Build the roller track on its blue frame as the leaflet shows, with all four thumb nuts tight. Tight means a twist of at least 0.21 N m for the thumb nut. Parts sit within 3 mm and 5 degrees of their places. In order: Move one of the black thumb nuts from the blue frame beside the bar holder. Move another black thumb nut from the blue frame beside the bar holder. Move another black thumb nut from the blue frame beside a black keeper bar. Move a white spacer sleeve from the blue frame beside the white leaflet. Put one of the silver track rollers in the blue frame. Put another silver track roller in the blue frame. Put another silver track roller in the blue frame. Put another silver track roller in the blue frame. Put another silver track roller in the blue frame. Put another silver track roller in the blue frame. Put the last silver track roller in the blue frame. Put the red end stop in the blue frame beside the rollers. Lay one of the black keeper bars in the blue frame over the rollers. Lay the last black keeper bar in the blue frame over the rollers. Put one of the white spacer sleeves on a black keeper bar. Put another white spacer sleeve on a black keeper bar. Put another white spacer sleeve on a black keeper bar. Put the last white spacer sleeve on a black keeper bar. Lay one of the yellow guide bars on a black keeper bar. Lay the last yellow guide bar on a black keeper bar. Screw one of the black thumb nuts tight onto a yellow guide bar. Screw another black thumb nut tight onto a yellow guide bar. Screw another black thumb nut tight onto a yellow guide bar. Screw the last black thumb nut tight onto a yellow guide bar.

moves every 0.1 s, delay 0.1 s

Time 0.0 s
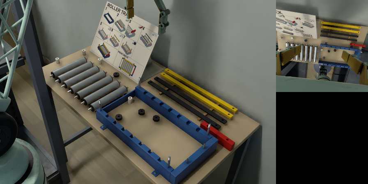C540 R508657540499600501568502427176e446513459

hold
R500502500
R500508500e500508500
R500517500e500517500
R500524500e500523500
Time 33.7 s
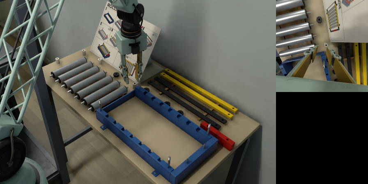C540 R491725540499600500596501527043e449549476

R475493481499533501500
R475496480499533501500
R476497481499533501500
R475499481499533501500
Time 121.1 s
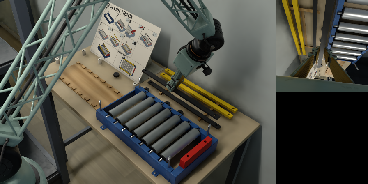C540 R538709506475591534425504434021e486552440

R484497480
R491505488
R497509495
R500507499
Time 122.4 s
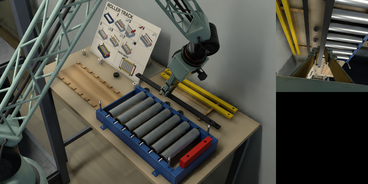C540 R532710498472591532426502433021e483548436

R500509500
R500507500
hold
hold
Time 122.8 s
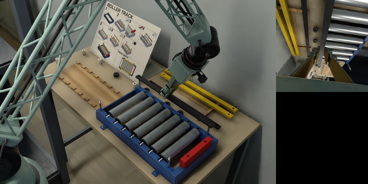C540 R532713498472590532426501433021e484549436

hold
hold
R500506500
R500513499
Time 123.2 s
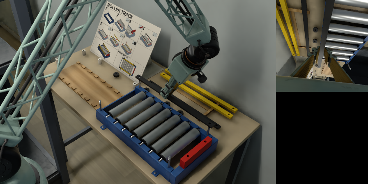C540 R532712498472590532426501433021e484549436

R501521499
R502524499
R501524500
R500519500
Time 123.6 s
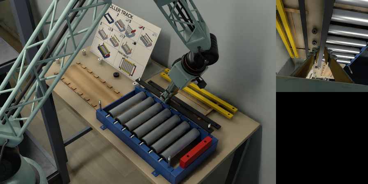C540 R532720498472590533426501433021e488553438

R500512500500500499500
R500508500
R500503500
R500501500
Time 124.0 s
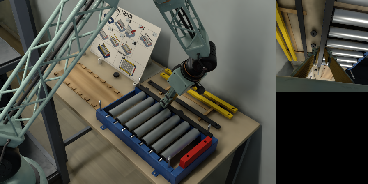C540 R532726498472590532426501433021e491556440

hold
hold
R500500500501500500514
R500500500501500500505
hold
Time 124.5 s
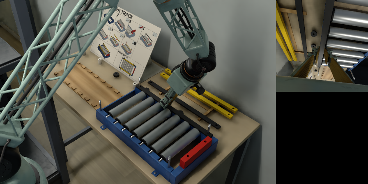C540 R532726498473590533426502433025e491556440

R500500500500500501500
hold
hold
hold
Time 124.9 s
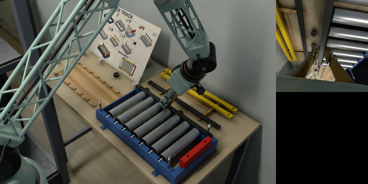C540 R532726498472590533426502433026e492556440

hold
R500493500
R500486501500500500506
R503483505
R508488511
R516497522
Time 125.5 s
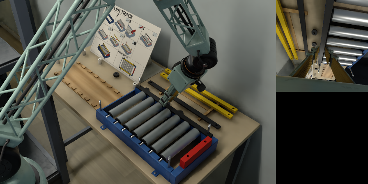C540 R533722499472590533426502433032e489554439

R523505531500500500500
R527514537
R526518537
R521521531
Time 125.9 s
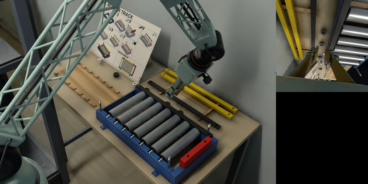C540 R543724512472591532426500432032e496564448

R515522522
R508519511
R503514505
R500507501
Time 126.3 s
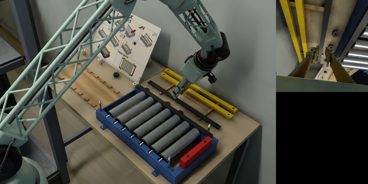C540 R548732520471590532426500432032e501571453

hold
hold
R500500500500500499500
R500500500
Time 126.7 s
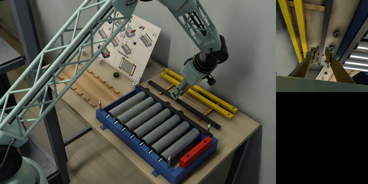C540 R548733520472590533426502433032e501571453

hold
hold
R500506500
R500512501
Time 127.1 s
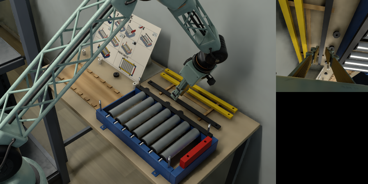C540 R548733520473591533426502433032e501571453

R500514501
R499510500
R499505500
R500502500
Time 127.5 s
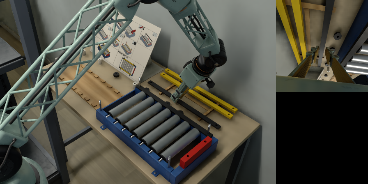C540 R548738520472590532426502433032e503574454

hold
R500500500500500500482
R500500500
hold
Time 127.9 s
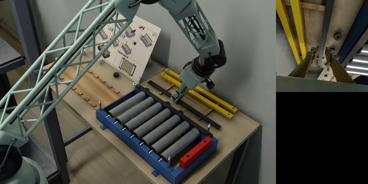C540 R548738520473590533426502433026e503574454

hold
hold
hold
R500492500500500500490
R499482500
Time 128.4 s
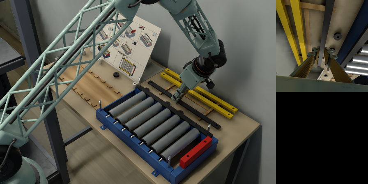C540 R548738520472590532426502433021e503574454

R497467498
R495458495
R490451488
R483452482
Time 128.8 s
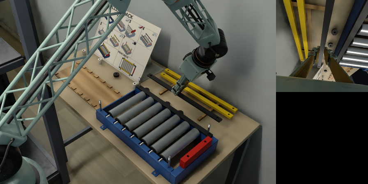C540 R546724519474591533426503433021e497566451

R474459473
R467468466
R463478461
R462485458
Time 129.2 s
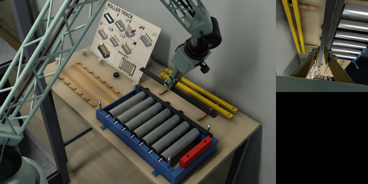C540 R535708507475591534426504433021e484551441

R461492458
R461496459
R460498458
R460499458
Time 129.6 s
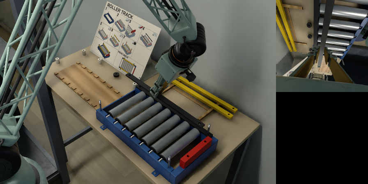C540 R517705488474590534426504433021e470538427

R461500457
R461501457
R462502458
R464504461
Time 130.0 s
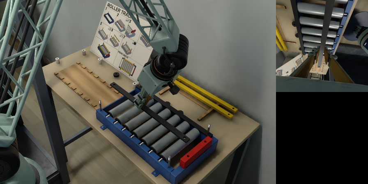C540 R502705472474590535426504433021e463533420

R470505468
R477506476
R486509485
R493510492
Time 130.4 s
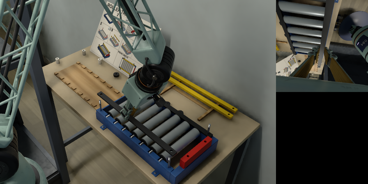C540 R490707460474590534426503433021e457529413

R498507498
hold
R500500500
hold
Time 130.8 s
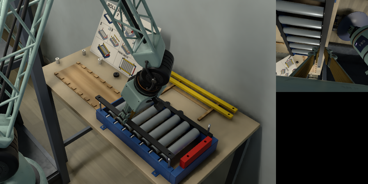C540 R490709459472590532426502432021e459530414

hold
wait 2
R500501500
R500503500
R500506500
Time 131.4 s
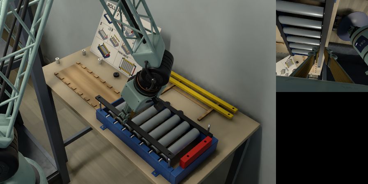C540 R490710459472590533426502433021e459530414

R500508500
R500506500
hold
hold
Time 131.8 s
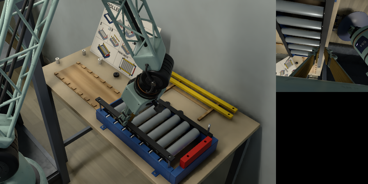C540 R490712459472590533426502432021e461531415

hold
hold
R500505500
R500512500
R500520500
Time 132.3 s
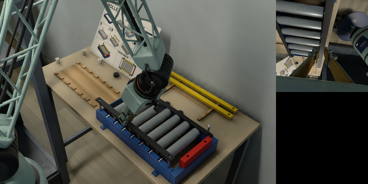C540 R490713459472590532426502432021e463532416

R500523500
R500529500
R500523500
R499512500
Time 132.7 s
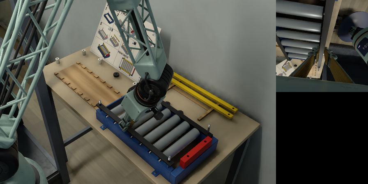C540 R490723459472590533426501432021e473537419

R500508500
R500504500
hold
hold
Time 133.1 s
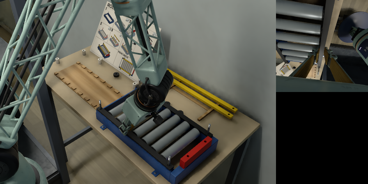C540 R490726459472590533426502433021e474538419

R500500500500500500514
R500500500500500500505
hold
hold
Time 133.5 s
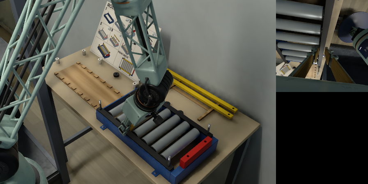C540 R490726459472590533426502433026e474539419

hold
hold
R500493501500500500510
R499485502
R497480507499499499500
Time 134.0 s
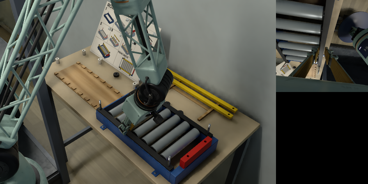C540 R490723460473590533426502433035e471537419

R495482516499497499500
R492487531498493498500
R489492543498491498500
R486496551498490497500
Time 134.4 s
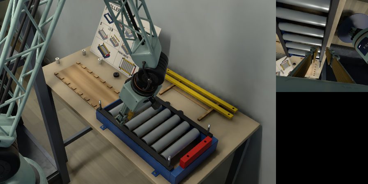C540 R487717471473592527432502427036e462533425

R484499552498489497500
R483501554499489497500
R484503555499489497500
R484504553499489497500
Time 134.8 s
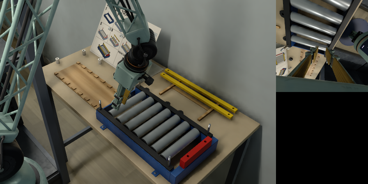C540 R480717493474595518445501416036e456535442

R484505553500489497500
R484505554501489496500
R485504555501489496500
R484504555501489496500
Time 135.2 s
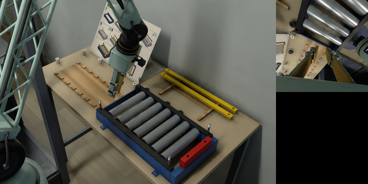C540 R474719513477597511458500409036e452538454

R485504554501489496500
R484503554501489496500
R485501554501489496500
R485502554501489496500
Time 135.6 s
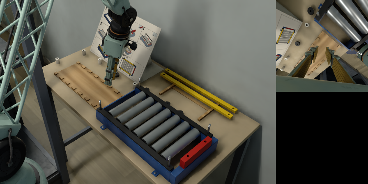C540 R468720535481598505474500403036e445543469

R485503554501489496500
R484505554501490496500
R484505554502489496500
R484505554502489495500
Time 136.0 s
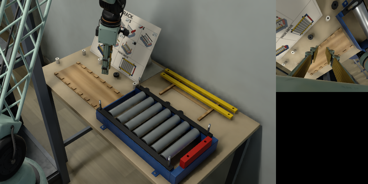C540 R461721558486599501490499401036e439550483

R484505554502489495500
R484506555503489495500
R485506556503489495500
R485508553503489496500
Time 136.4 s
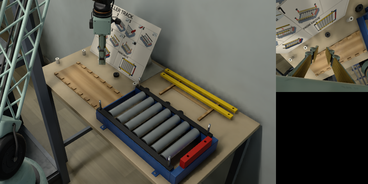C540 R455723580493600500507500400036e432559497

R487510548503490496500
R490513538503492497500
R491514529503494497500
R496514516
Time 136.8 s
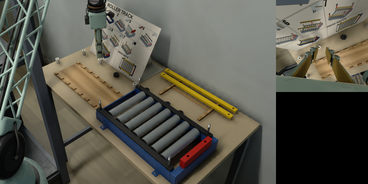C540 R449728600499600499521500402036e426571511

R498512507
R502508501502500500500
hold
hold
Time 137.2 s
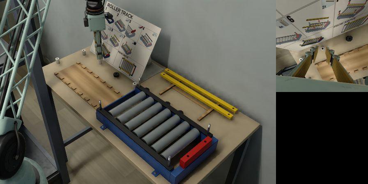C540 R449731602499600501522501402036e425573513

hold
hold
R500506499
R501512498
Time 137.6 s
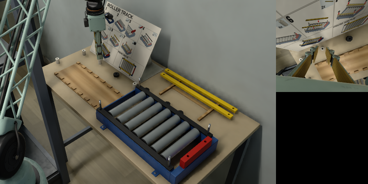C540 R449731602499600502522502402036e425572513

R501519498
R501519498
R500516499
R500510500
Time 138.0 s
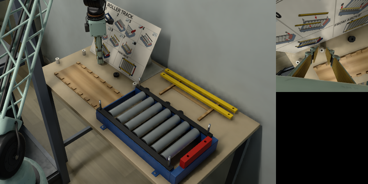C540 R449739601499600501522501402036e427576515

hold
hold
R500500500500500500476
hold
